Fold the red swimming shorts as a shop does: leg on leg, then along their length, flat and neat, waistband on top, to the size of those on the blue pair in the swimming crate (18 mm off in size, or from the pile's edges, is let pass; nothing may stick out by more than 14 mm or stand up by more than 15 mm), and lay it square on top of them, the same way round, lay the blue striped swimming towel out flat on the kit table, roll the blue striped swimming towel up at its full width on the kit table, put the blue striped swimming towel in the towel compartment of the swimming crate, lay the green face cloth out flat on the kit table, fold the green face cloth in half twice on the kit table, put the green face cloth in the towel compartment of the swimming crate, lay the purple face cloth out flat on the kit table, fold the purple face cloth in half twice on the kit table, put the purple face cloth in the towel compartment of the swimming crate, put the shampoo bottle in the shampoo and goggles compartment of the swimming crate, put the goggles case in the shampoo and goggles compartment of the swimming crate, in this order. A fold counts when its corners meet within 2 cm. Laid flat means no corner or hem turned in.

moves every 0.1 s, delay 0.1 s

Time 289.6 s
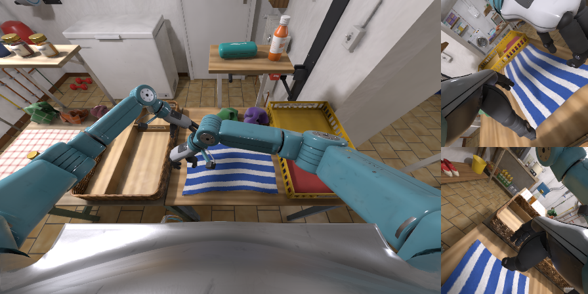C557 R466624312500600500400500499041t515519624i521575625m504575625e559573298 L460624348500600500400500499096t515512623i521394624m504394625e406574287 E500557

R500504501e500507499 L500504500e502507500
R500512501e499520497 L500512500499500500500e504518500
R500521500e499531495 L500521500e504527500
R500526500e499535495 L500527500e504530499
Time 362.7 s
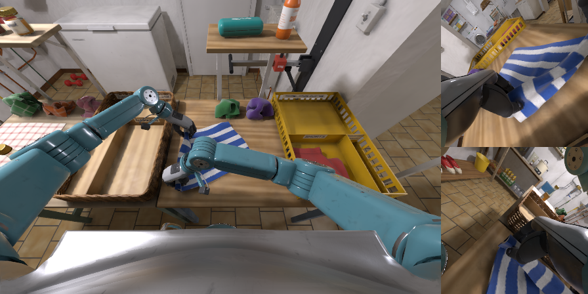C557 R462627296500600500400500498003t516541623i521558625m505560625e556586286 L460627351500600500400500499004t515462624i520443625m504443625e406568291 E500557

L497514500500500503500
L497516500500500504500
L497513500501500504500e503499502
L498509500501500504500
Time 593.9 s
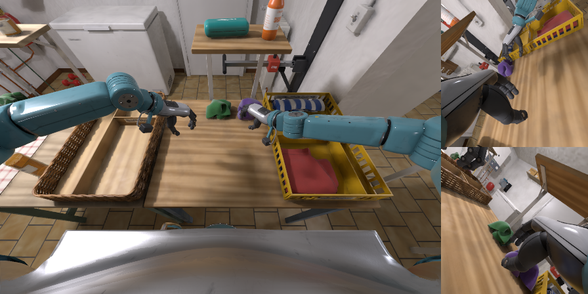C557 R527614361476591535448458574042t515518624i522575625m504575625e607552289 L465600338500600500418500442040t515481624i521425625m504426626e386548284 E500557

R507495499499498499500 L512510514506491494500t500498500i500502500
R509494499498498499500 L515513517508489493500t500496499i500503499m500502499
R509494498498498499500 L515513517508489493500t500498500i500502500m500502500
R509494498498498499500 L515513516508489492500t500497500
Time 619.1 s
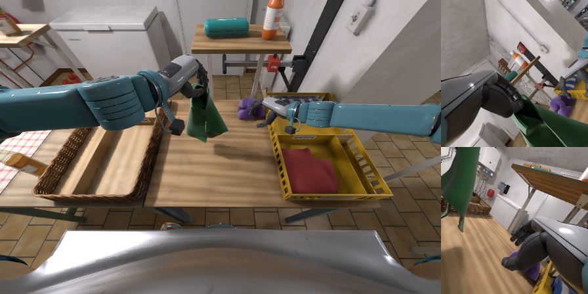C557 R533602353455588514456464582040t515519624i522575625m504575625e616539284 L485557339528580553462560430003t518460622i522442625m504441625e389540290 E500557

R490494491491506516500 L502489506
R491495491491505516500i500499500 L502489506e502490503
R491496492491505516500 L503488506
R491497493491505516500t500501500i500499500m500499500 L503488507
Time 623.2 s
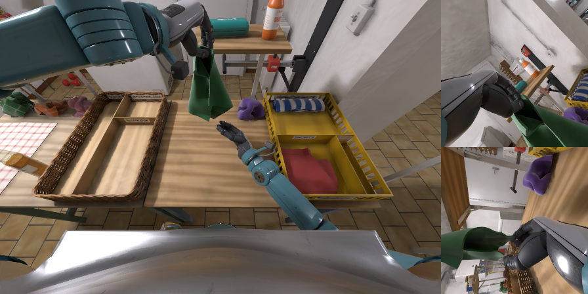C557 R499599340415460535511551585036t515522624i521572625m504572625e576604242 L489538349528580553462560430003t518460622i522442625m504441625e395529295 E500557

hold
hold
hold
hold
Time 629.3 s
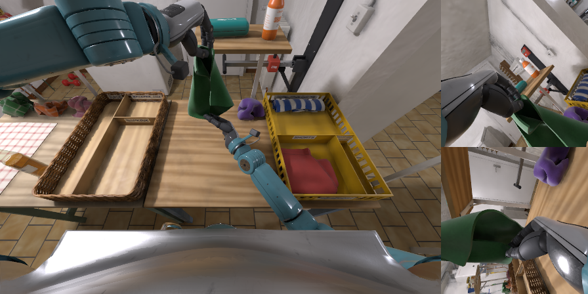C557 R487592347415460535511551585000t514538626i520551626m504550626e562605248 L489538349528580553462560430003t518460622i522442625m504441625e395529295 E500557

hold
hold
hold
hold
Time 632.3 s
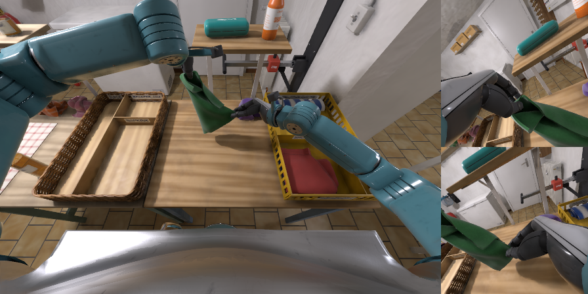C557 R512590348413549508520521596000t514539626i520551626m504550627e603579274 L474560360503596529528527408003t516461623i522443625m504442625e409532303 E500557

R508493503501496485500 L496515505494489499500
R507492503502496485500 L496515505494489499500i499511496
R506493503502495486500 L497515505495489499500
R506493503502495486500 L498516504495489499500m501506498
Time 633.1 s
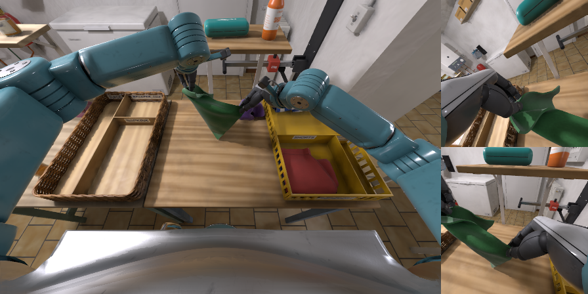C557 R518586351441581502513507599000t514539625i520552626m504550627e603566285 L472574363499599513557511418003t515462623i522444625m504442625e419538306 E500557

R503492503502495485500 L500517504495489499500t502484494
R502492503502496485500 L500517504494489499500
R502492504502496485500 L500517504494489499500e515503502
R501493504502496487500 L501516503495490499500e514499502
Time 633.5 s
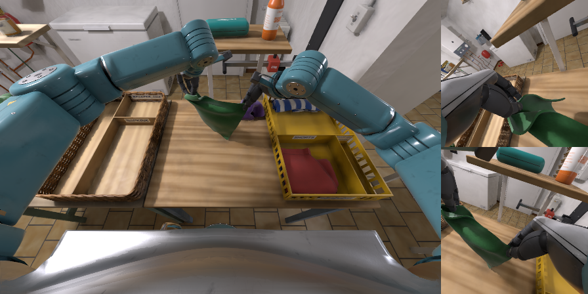C557 R520583352460592501508502600000t514539625i520552626m504550627e600560291 L472581364499600504570503428003t514462623i522444625m504443625e426541307 E500557

R501495502501497492500 L501510502497494499500e509498502
hold
R500500500500500499500
hold
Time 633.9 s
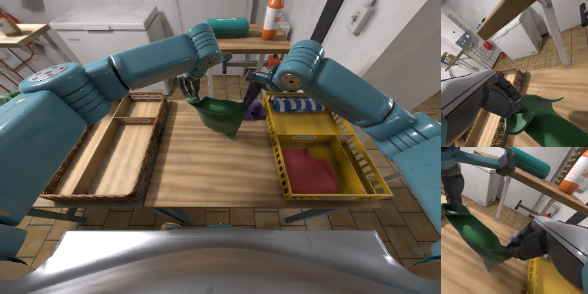C557 R521581353469595501505500600000t514539625i520552626m504550627e597557295 L472584365500600500575500434003t514462623i522444625m504443625e429540308 E500557

hold
hold
hold
R500501500
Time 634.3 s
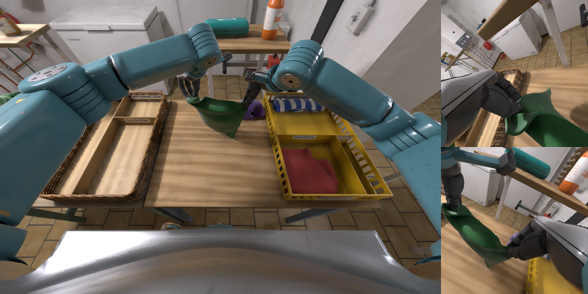C557 R521581353469595501505500600000t514539625i520552626m504550627e597557295 L472584365500600500575500434003t514462623i522444625m504443625e429540308 E500557

hold
hold
hold
hold
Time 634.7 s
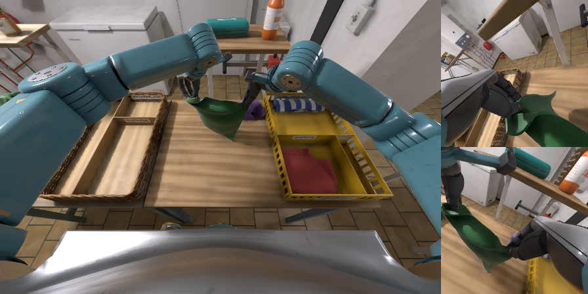C557 R521581353469595501505500600000t514539625i520552626m504550627e597557295 L472584365500600500575500434003t514462623i522444625m504443625e429540308 E500557

hold
hold
hold
hold
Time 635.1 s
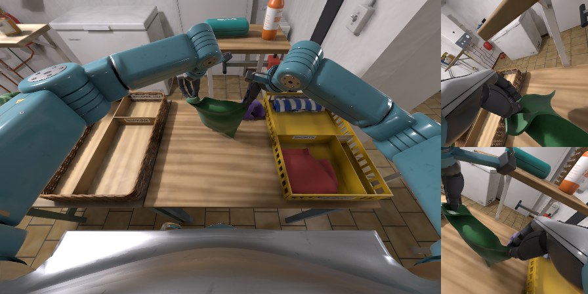C557 R521581353469595501505500600000t514539625i520552626m504550627e597557295 L472584365500600500575500434003t514462623i522444625m504443625e429540308 E500557

hold
hold
hold
hold
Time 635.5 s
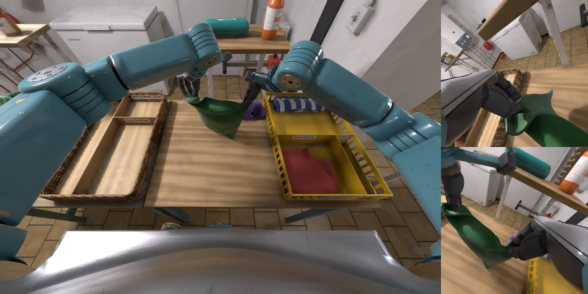C557 R521581353469595501505500600000t514539625i520552626m504550627e597557295 L472584365500600500575500434003t514462623i522444625m504442625e429540308 E500557

hold
hold
hold
hold
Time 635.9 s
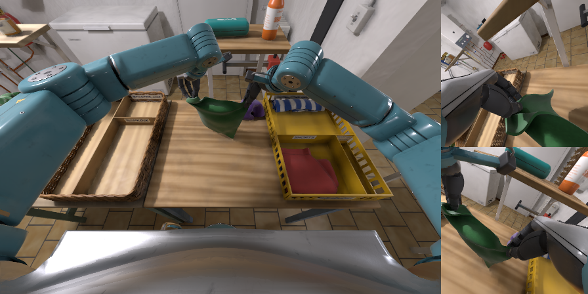C557 R521581353469595501505500600000t514539625i520552626m504550627e597557295 L472584365500600500575500434003t514462623i522444625m504442625e429540308 E500557

hold
hold
hold
hold
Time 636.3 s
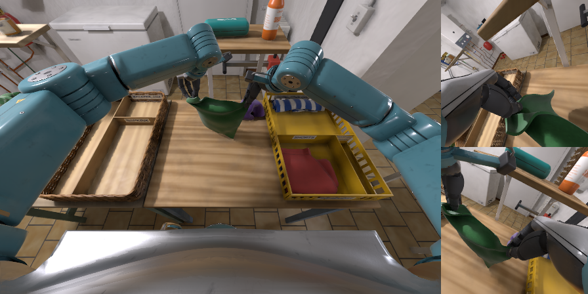C557 R521581353469595501505500600000t514539625i520552626m504550627e597557295 L472584365500600500575500434003t514462623i522444625m504442625e429540308 E500557

hold
hold
hold
hold
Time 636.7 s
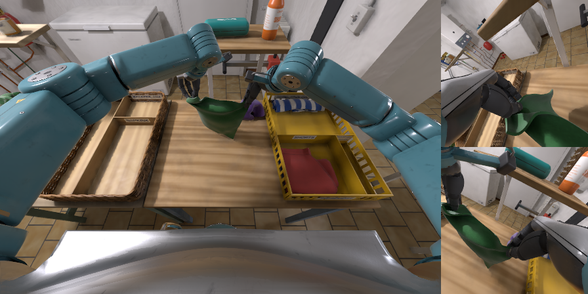C557 R521581353469595501505500600000t514539625i520552626m504550627e597557295 L472584365500600500575500434003t514462623i522444625m504442625e429540308 E500557

hold
hold
hold
hold
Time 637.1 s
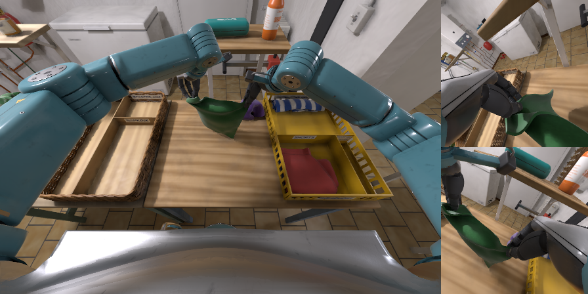C557 R521581353469595501505500600000t514539625i520552626m504550627e597557295 L472584365500600500575500434003t514462623i522444625m504442625e429540308 E500557

hold
hold
hold
R500507498 L500507499
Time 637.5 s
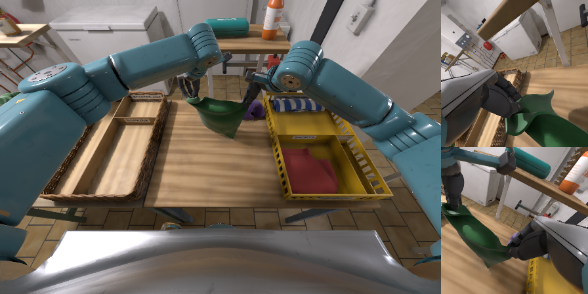C557 R521581353469595501505500600000t514539625i520552626m504550627e597557295 L472584365500600500575500434003t514462623i522444625m504442625e429540308 E500557

R500513497 L500514497
R500517495 L500517495
R500516492e505505494 L500516493
R500515487501500500500 L500515489
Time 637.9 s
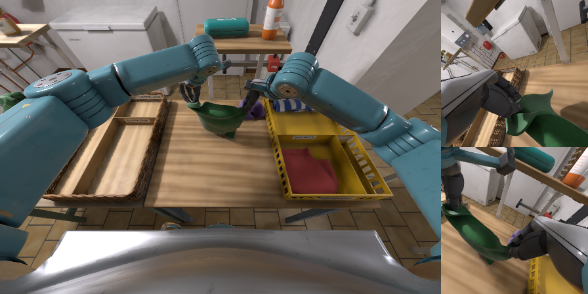C557 R521587351470595501505500600000t514539625i520552626m504550627e598559293 L472590363500600500575500434003t514462623i522444625m504442625e429543307 E500557

R500514482502500500500 L500515484
R500515478502501500500 L499515479e491507497
R500516475502501500500 L499516476e489500498
R500520474502501500500 L500519475e491496499
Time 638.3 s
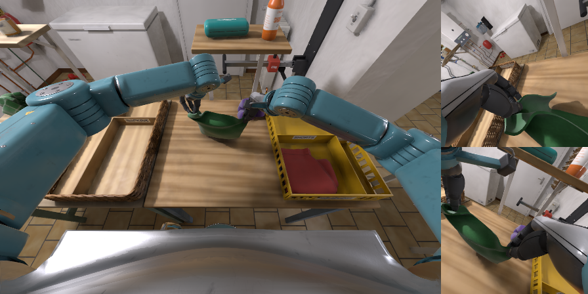C557 R521593343469595504506498600000t514539625i520552626m504550627e601563289 L472596356500600501575500434003t514462623i522444625m504442625e426547306 E500557

R500524474502500500500 L500523476e493501499
R500527474502500500500 L500526476e495509497
R500531473502501500500 L499529475
R499531473502501500500 L499528475
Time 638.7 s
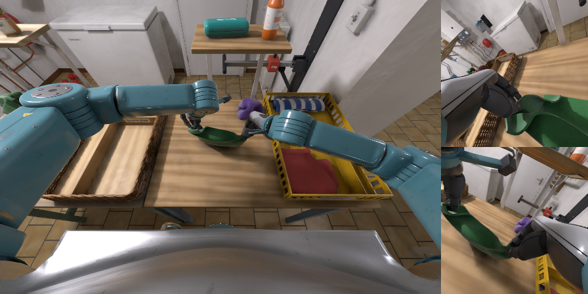C557 R521603332469595507506494600000t514539625i520552626m504550627e604569283 L472606345500600501575500434003t514462623i522444625m504442625e423548305 E500557

R499530474502501499500 L500527476
R500527475 L500525477
R500525475502500500500 L500523477
R500524476502500500500e504510483 L500521477500501500500
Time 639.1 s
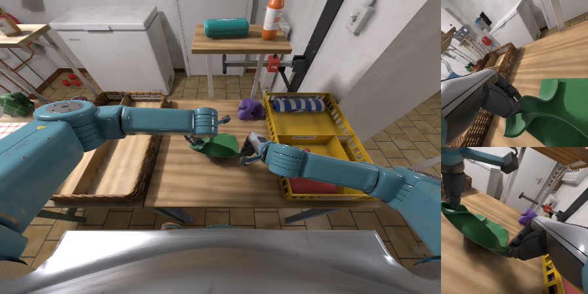C557 R521616321470595510508492599000t514539625i520552626m504550627e605576275 L472618335500600501575500434003t514462623i522444625m504442625e421556303 E500557

R500523476502501500500e502510485 L500521477
R500522476 L500520477499501500500e500510496
R500521477501500500500 L500518479499501500500
R500518481502500500500 L500515482500502500500
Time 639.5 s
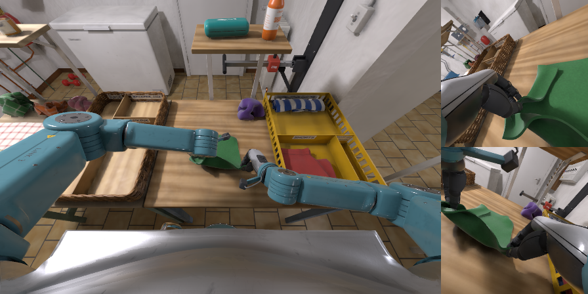C557 R521625311470594513508489599000t514539625i520552626m504550627e606581268 L472626326501600500574500432003t514462623i522444625m504442625e421561300 E500557

R500516484 L500513484
R500513487 L500510488500501500500
R500511489 L500509490
R500509491 L500507493500501500500
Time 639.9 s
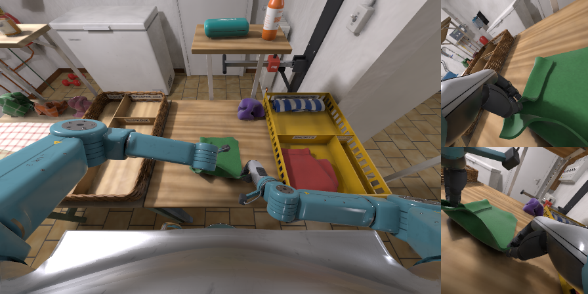C557 R521632305470594515509487599000t514539625i520552626m504550627e606584262 L472631319501600500572500431003t514462623i522444625m504442625e420565298 E500557

R500507493 L500505495
R500505496 L500503497500501500500
hold
hold
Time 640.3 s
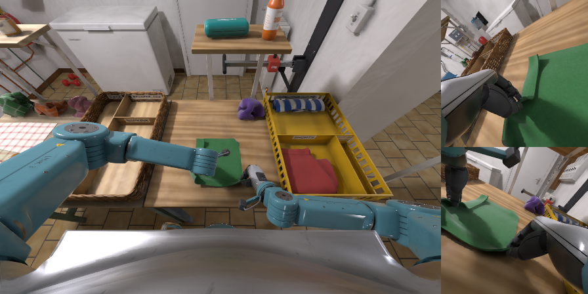C557 R521634302470594515509487599000t514539625i520551626m504550627e606585260 L472633318501600500571500430003t514462623i522444625m504442625e420567298 E500557

hold
hold
hold
hold
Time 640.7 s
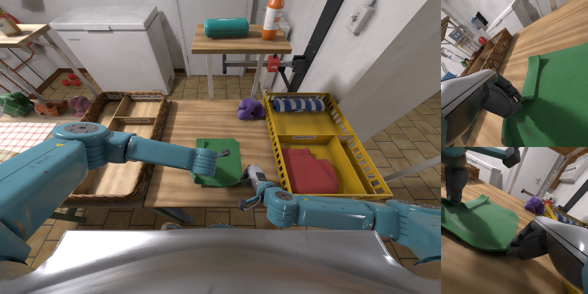C557 R521634302470594515509487599000t514539625i520551626m504550627e606585260 L472633318501600500571500430003t514462623i522444625m504442625e420567298 E500557

hold
hold
R496501500 L494500500498497497500
R492501499500499501500 L488500500496494494500
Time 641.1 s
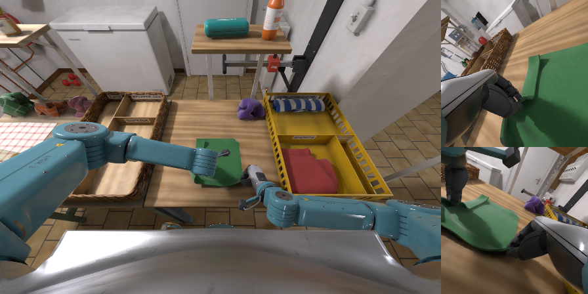C557 R521634302470594515509487599000t514539625i520551626m504550627e606585260 L472633318501600500572499430003t514462623i522444625m504442625e420566298 E500557

R489501499499499501500 L485501499495492493500
R490501499499499501500 L486501499495492493500
R491501499499499501500 L487501499495493493500m501506498
R490501499499498502500e495502505 L486501500495493492500e479495493
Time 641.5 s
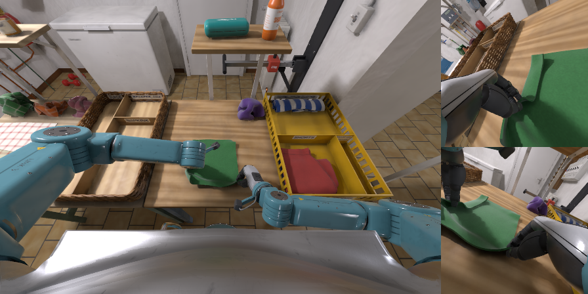C557 R517634302468594513507488599000t514539625i520551626m504550627e603587260 L467633317512599494578487439003t513462623i522445625m504443625e412566295 E500557

R490501499e495502506 L485501499495492492500
R490502499499499501500 L485501499495492493500
R490502498499498501500 L486501499495493493500
R490501499499498502500 L486501499495493492500
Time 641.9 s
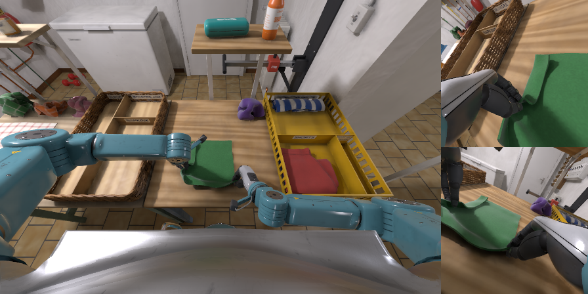C557 R513634301466593512506490599000t514539625i520551626m504550627e601588262 L461634316523597489582474449003t513462624i522445625m505443625e403564291 E500557

R490501499 L486501499495492492500m500506497
R489502499499499502500 L486501499495492493500
R489502498498498501500 L485501499495493493500
R491502498498498501500 L486501499495493493500
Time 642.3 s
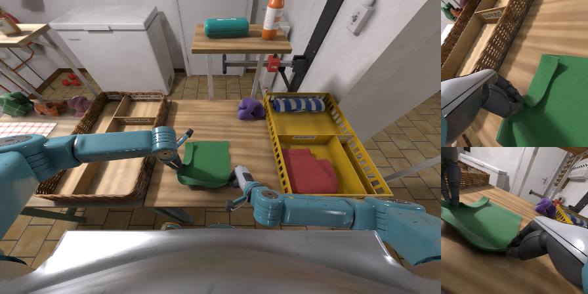C557 R508634301464593510504491600000t514539625i520551626m504550627e598589263 L455634316535592485584462461003t513463624i522446625m505443625e395563286 E500557

R494502499 L492500500
L497500500
hold
hold
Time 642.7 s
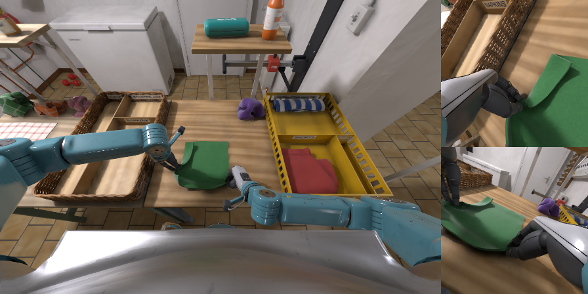C557 R506634300463593508502492600000t514539625i520551626m504550627e597590263 L453634315541590484584456467003t513463624i522446625m505443625e391562283 E500557

hold
hold
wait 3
L500500500503499506500t504483494
L499500500505498513500t503490497i499504498m499503499
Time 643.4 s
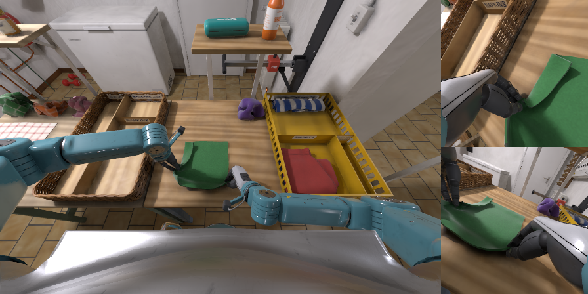C557 R506634300463593508502492600000t514539625i520551626m504550627e597590263 L452634315540591485584457467003t513463624i522446625m505443625e392563284 E500557

L498500501506497516500t503500500i499496500m499498500
L497501502506497517500t502503501i499495501m500497501e521503514
L494501502506498517500t502510501i500489501m500491500
L492501503506498516500t501506500i500494500m500497500
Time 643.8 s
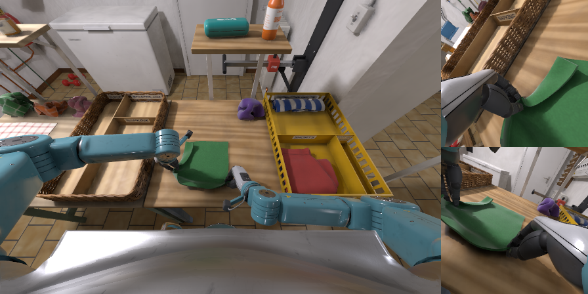C557 R506634300463593508502492600000t514539625i520551626m504550627e597590263 L451634316521597493592478467007t514464624i521442625m504441625e398564288 E500557

L494503502505497513500t501508500i500493500m500494500
L496504501503497510500t500501500i500499500m500499500
L497504500502497508500t500506500i500495500m500494500
L497503500502497508500t500504500m500495500
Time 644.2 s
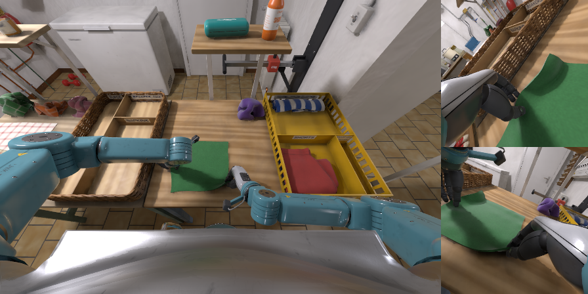C557 R506635301463593508502492600000t514539625i520551626m504550627e597590263 L448635317502600500595498470023t515472625i521434625m504435625e405567291 E500557

hold
L499501500t500502500
hold
hold
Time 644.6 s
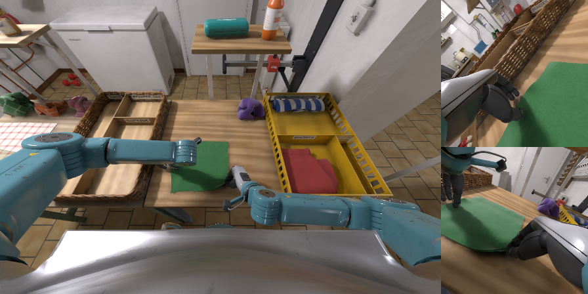C557 R506635301463593508502492600000t514539625i520551626m504550627e597590263 L446636317495600502596505473031t515476624i521430625m504430625e408568292 E500557

R502502494498496498500t503522491
R503502488496491496500t503518493i500488495m500494496
R504502486495488495500t502505497i501499499m500502498
R505502488494488495500t502503499i501500500
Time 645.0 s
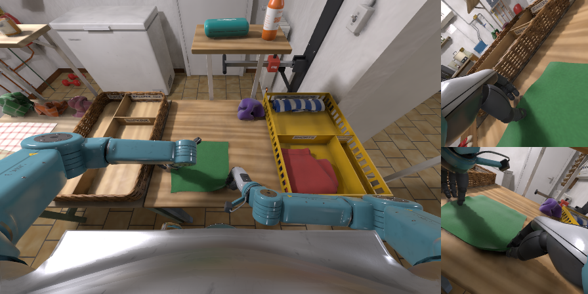C557 R507635298465594504496494600000t514539625i520552626m504550627e598589264 L446636317495600502596505472031t515476624i521430625m504430625e408568292 E500557

R505500490496491495500t502497499i501506499m501508499
R504496493499494495500t502491499i500515499m501514499e503494508 L500500500t500501500
R501490497501493495500t502484498i500520497m501520499 L500495501500504498500
R499484501501491495500t500484499i500518498m500516500 L500488501499507496500i500499500
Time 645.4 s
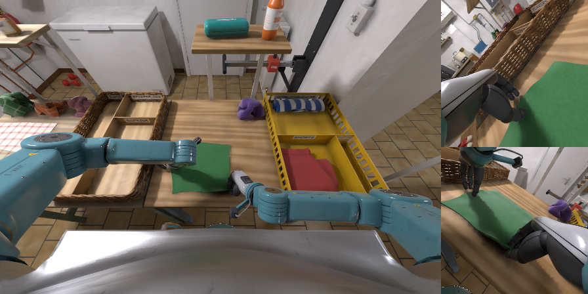C557 R509635293472596495483500599008t515535624i521558625m504559625e600586267 L446636317495600502596505472031t515476624i521430625m504430625e408568292 E500557

R497477503501491495500t500491500i500507500m500507501 L500480502498509494500
R496473504501491496500m499501501 L501475502497509494500m500499500e484480501
R495474505501490496500t500500501 L502474503497509494500
R494478506501490496500i500498501 L502478503497510494500
